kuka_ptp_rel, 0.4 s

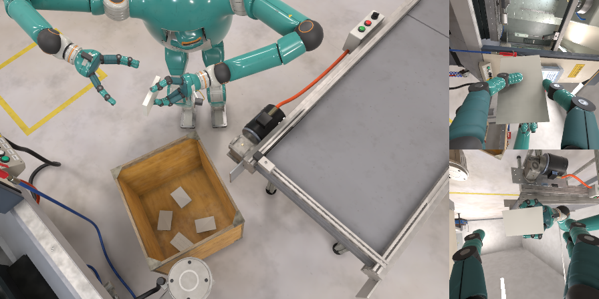R joints 103 111 -55 125 152 -36 -131, 477 -160 1025, 35 84 -41, -91 41 6, 126, tips 0 -75 146, 12 74 147, -12 74 147. L joints 127 70 -99 128 -50 -35 -34, 520 -58 1003, 45 -88 14, -3 14 99, 50, tips 0 38 145, 12 -11 141, -12 -47 147. Torso joints 303. Camera 1094 176 1861, -41 -2 -91, 1 100 -3

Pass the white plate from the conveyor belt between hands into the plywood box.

R: PTP_REL {A1 -1.20, A2 0.56, A3 -2.91, A4 -1.27, A5 10.07, A6 0.42, A7 -15.32}
L: PTP_REL {A1 -1.46, A2 -7.99, A3 0.88, A4 -0.84, A5 1.06, A6 -9.39, A7 -0.02}
L: GRIP(34.7)
SET_torso({t1 -1.2})
